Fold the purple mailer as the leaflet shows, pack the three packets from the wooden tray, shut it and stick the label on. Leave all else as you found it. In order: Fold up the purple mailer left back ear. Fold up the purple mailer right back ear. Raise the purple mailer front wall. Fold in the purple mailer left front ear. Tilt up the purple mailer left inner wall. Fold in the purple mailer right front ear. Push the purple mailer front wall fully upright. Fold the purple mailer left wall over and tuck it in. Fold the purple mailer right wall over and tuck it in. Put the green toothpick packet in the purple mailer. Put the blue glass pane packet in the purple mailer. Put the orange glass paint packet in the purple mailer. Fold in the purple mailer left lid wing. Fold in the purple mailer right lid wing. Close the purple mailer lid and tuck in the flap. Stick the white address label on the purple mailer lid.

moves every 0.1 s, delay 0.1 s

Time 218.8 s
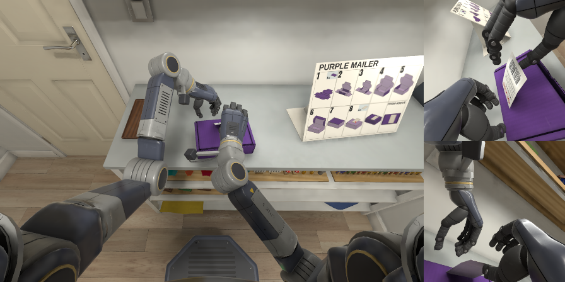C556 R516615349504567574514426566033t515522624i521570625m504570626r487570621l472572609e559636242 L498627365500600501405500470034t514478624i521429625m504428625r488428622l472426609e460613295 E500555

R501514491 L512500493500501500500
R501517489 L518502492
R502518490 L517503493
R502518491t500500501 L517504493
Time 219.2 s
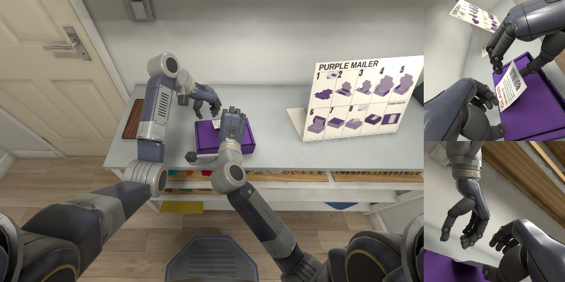C556 R516621348504568573514427567034t515521624i521570625m504570626r487570621l472572609e559636238 L500627363500600500404500471034t514478624i521429625m504428625r488428622l472426609e461614295 E500555

R501518492 L516503493
R500517493 L515502493500501500500e510501497
R500514495 L512502495
R500507497 L507501497
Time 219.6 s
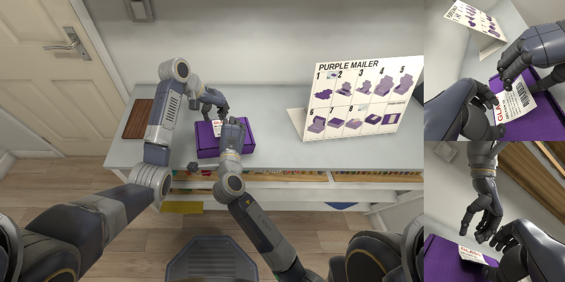C556 R516629345504568573514427567034t515521625i521570625m504570626r487570621l472572609e558635230 L507628360500600500404500472034t514478624i521429625m504428625r488428622l472426609e464615293 E500555

R500502499
Rt499500500
hold
hold
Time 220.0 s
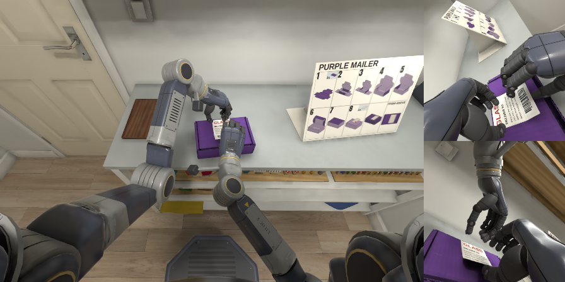C556 R516631345504568573514427567034t515521625i521570625m504570626r487570621l472572609e558635229 L509629360500600500404500472034t514478624i521429625m504428625r488428622l472426609e465615292 E500555

R500499498 L506506497
R500500497 L512513496
R500500496t500499500 L513517496
R500500497 L509517497
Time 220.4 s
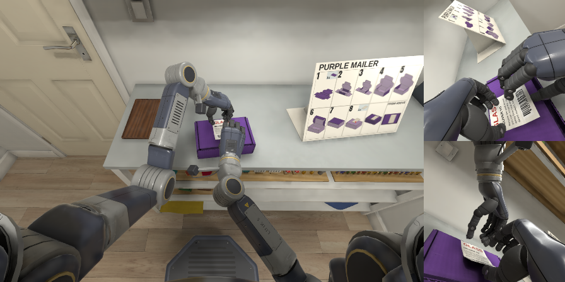C556 R516631344504568573514427567034t515521625i521570625m504570626r487570621l472572609e558635228 L512631359500600500404500472034t514478624i521429625m504428625r488428622l472426609e466616291 E500555

L505518498
L501516498
L499511498
Rt500500499
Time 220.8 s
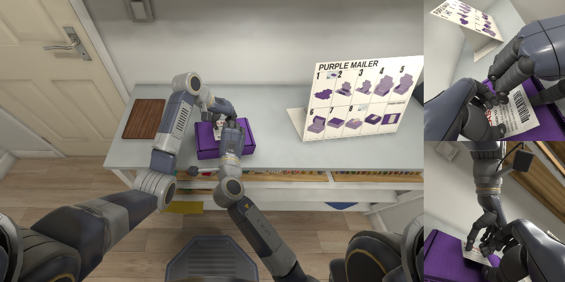C556 R516631344504568573514427567034t515520625i521570625m504570626r487570621l472572609e558635228 L515637359501600501404501472034t515478624i521430625m504428625r488428622l472426609e466618289 E500555

Rt500502500 Li500498501m500500501
Rt500503500 Lt501500500
Rt500503500
Lm500500501
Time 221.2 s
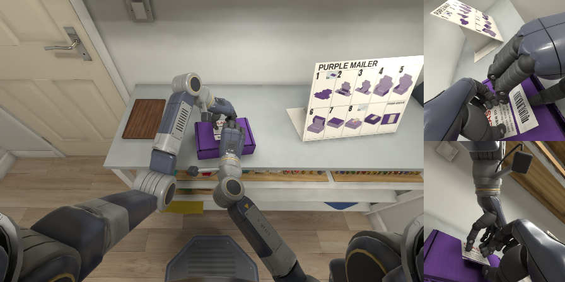C556 R516631344504568574514427567033t515522625i521570625m504570626r487570621l472572609e558635228 L515638360501600501404501472034t515478624i521430625m504429625r488428622l472426609e466618289 E500555

Lt501499500i501497500
hold
R500500499500500501500
R501500499499500506500 Li500497501
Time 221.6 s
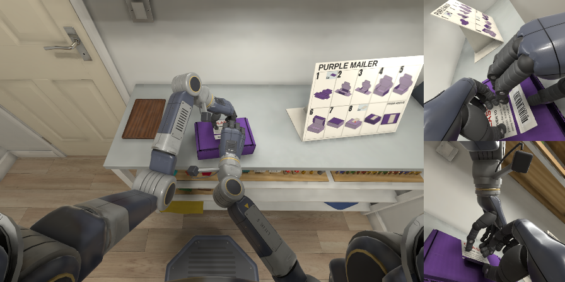C556 R516631344504568574514427567032t515523624i521570625m504570626r487570621l472572609e558635229 L515637360501600501404502472034t515478624i521429625m504429625r488428622l472426609e466618289 E500555

R503500498499500511500 Li500498501
R504501498499500513500
R504501497498500514500 Lt501498501m500500502
R504501497498500514500
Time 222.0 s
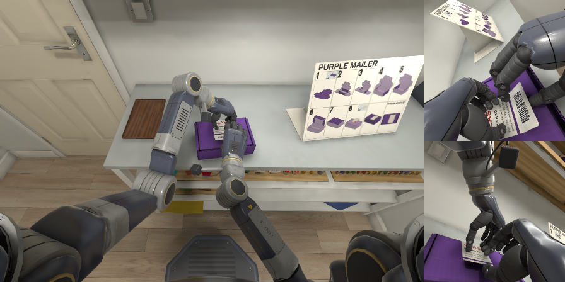C556 R517632344495569573524430568032t515523624i521570625m504570626r487570621l472572609e557635226 L515637360501600501404502472035t515478624i521428626m504429625r488428622l472426609e466618289 E500555

R503501497499500513500
R503501497499500511500 Li499499500m499499501
R502501497499500509500 Li499501500
R501501498499500506500
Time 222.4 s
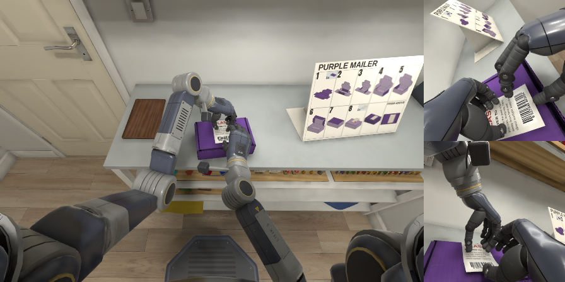C556 R518632342481568571536438569032t515523624i521570625m504570626r487570621l472572609e556633221 L515637360501600501404501472035t515478625i521427626m504429626r488428622l472426609e466618290 E500555

Li500502499
Lt502498499
hold
hold
Lm500498501
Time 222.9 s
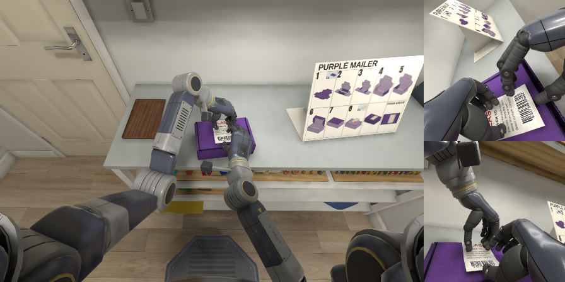C556 R518632342478567571540440570032t515523624i521570625m504570626r487570621l472572609e556633220 L515637360501600501404501472034t515479624i521429625m504429625r488428622l472426609e466618290 E500555

hold
R500501501
hold
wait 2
R505492490e495495486 L499506499
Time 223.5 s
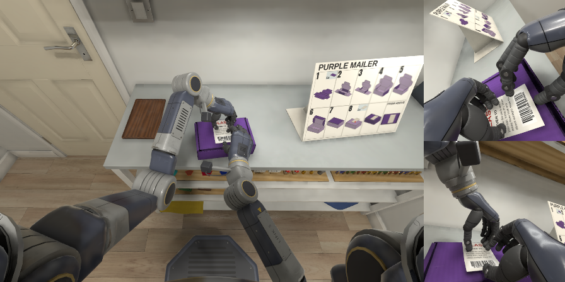C556 R518633342478567571540440570032t515523624i521570625m504570626r487570621l472572609e556633220 L515637360501600501404501472034t515478624i521429625m504428625r488428622l472426609e466618290 E500555

R512484482500499499500 L499501498
R522480483498496496500 L499496496499499500500
R530478487496492493500e509495487 L499492493
R534479490496491492500 L500490492500499500500t499501500
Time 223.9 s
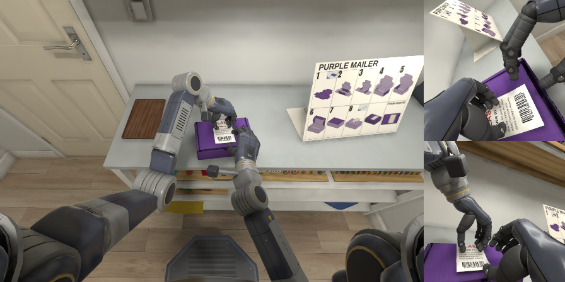C556 R524627336478569569536440572032t515523624i521570625m504570626r487570621l472572609e554630212 L515637358500600500404500472033t516477624i521429625m504427626r488428622l472426609e466618289 E500555

R534481493496490492500 L501492492m500501499
R535485495495491492500 L501494490
R537489497496491492500 L502496485
R539493498496491492500 L502498480
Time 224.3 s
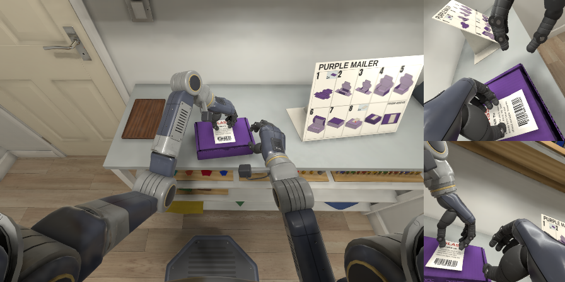C556 R539619333477576561519442580032t515523624i521570625m504570626r487570621l472572609e559630212 L515633355500600500404500471034t515477624i521429625m504428625r488428622l472426609e466619288 E500555

R541493498495490492500 L502500479
R543492498495489491500 L502503480
R539493499496490492500 L501507486
R531495499497493494500 L500510493
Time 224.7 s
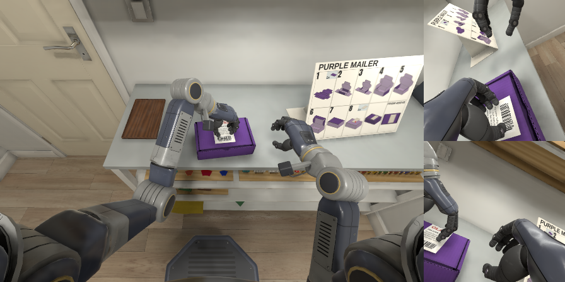C556 R557616332479583552499447585031t515523624i521570625m504570626r487570621l472572609e556634223 L516634347500600500404500471034t515477624i521429625m504428625r488428622l472426609e465623282 E500555

R517497498498496496500 L500511497
R505499498 L499511498
L499509498
L499508499
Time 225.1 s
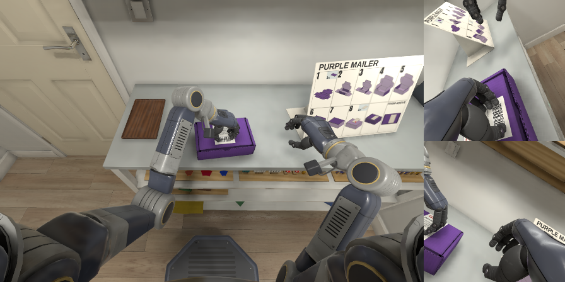C556 R566615331480586548490450586031t515523624i521570625m504570626r487570621l472572609e553636235 L516638345501600500404501471033t515477624i521429625m504429625r488428622l472426609e465625279 E500555

L499508499t500501501
Lt500498500
Lt500494499i500502500m501501500
Lt500491499i500504500m500502500
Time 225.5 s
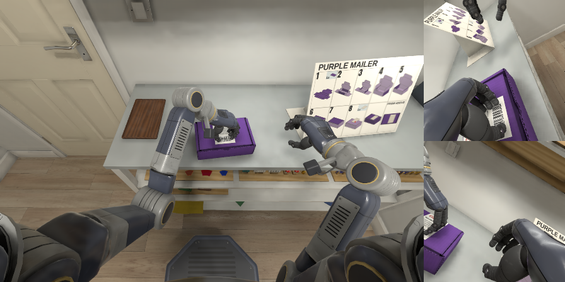C556 R566615332480586547490450586031t515523624i521570625m504570626r487570621l472572609e553636236 L516638345500600501404501471033t515477624i521429625m504429625r488428622l472426609e465625280 E500555

hold
Lt500493499
Lt500499500i500502500
L498504498t500501500i500501500m500499500
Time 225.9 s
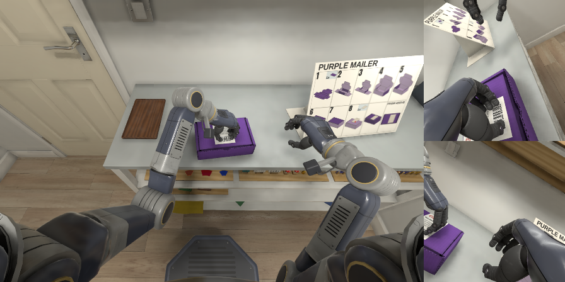C556 R566615332480586547490450586031t515523624i521570625m504570626r487570621l472572609e553636236 L516638346501600501404501471026t515472623i521430625m504430625r488428622l472426609e465625280 E500555

L498500499t500503501
L498495500t500504501i501500500
L497490503t500505501i500499500m500499501
L497489513
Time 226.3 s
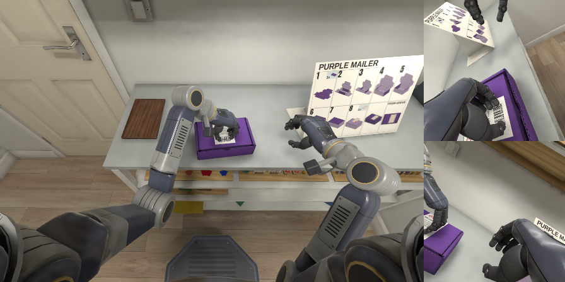C556 R566615331480586547490450586031t515523624i521570625m504570626r487570621l472572609e553636235 L516637345500600500404500471029t515474624i521430625m504429625r488428622l472426609e465625280 E500555

L496492523
L496495530
L496498533t500501500
L496501528
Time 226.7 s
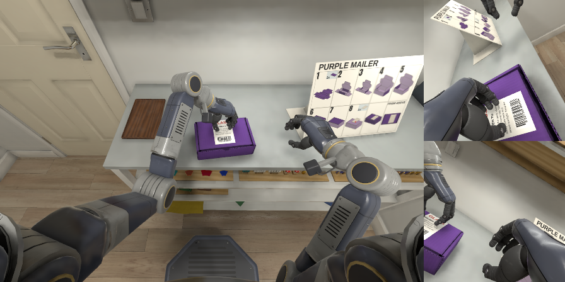C556 R566615331480586547490450586031t515523624i521570625m504570626r487570621l472572609e553636235 L515634356500600500404500471033t515477624i521429625m504429625r488428622l472426609e466619287 E500555

L496504519
L497507510
L499509503
L499509499
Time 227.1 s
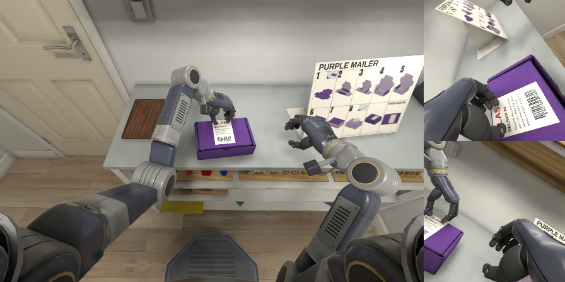C556 R566615331480586547490450586031t515523624i521570625m504570626r487570621l472572609e553636235 L514636364500600500404500471034t515478624i521429625m504429625r488428622l472426609e466614293 E500555

L499507498
L499508499
hold
hold
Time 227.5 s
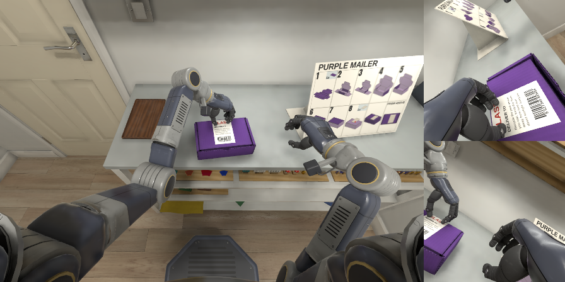C556 R566615331480586548490450586031t515523624i521570625m504570626r487570621l472572609e553636235 L514637365501600501404501471034t515478624i521429625m504429625r488428622l472426609e466615293 E500555

L499494498t500503500i500496500m501495500r500496500l500497500
L496480497t500507500i500492500m501491500r500493500l500494500
L487470491501495498500t500506500i500494500m500493500
L475470483502490496500m500497500
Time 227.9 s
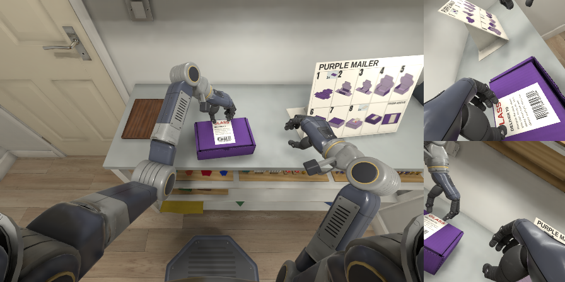C556 R565615331480586547490450586031t515523624i521570625m504570626r487570621l472572609e553636235 L512632363500600500405501470044t515482624i521423625m505423625r488423622l472422609e466614293 E500555

L465477476502487495500
L460483473501485494500m500501500
L458487473501484494500
L458488473501484494500
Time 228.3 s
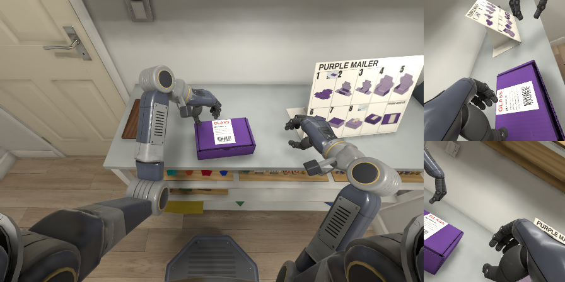C556 R566615331480586547490450586031t515523624i521570625m504570626r487570621l472572609e553636235 L498622354508600505413509451047t515484624i521422625m504422625r488421622l472420609e461622286 E500555

L458487473502484495500
L458487473502484495500
L458487472501484494500
L460487473501485494500
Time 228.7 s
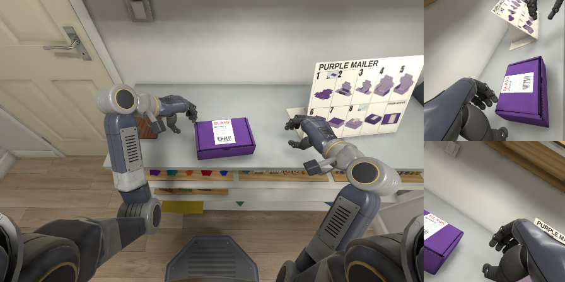C556 R566615331480586547490450586031t515523624i521570625m504570626r487570621l472572609e553636235 L479617343515598511429519432047t515485624i521422625m504422625r488421622l472420609e456629274 E500555

L466489478501487495500
L473492483501490497500
L485495490500495498500
hold
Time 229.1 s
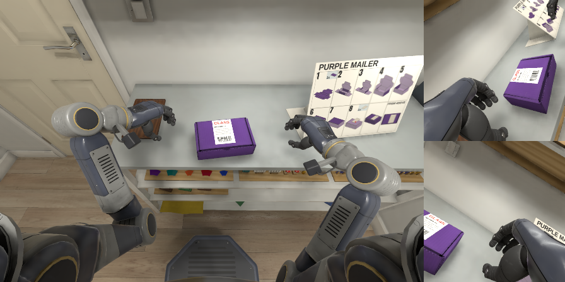C556 R566615331480586547490450586031t515523624i521570625m504570626r487570621l472572609e553636235 L466612335519597516444524421047t515485624i521422625m504422625r488421622l472420609e453632267 E500555

hold
L500500499
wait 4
L499500499
hold
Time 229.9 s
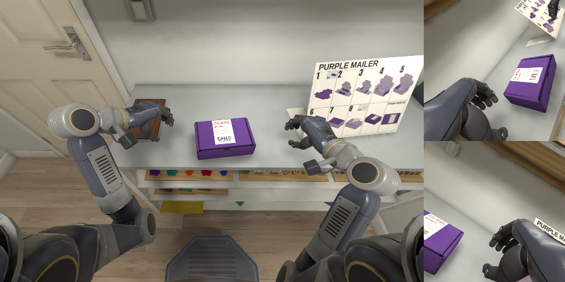C556 R566615331480586547490450586031t515523624i521570625m504570626r487570621l472572609e553636235 L466612334520597516444524421047t515485624i521422625m504422625r488421622l472420609e453632267 E500555

hold
L500499499
hold
hold
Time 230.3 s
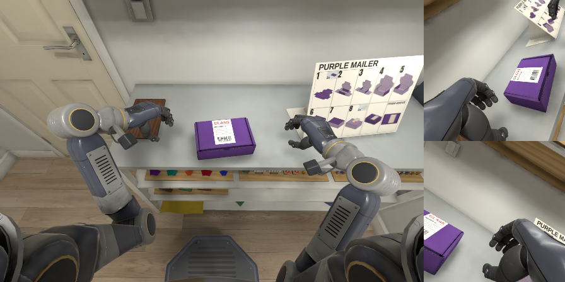C556 R566615331480586547490450586031t515523624i521570625m504570626r487570621l472572609e553636235 L465612334520597516444524421047t515485624i521422625m504422625r488421622l472420609e453632267 E500555

hold
hold
hold
hold
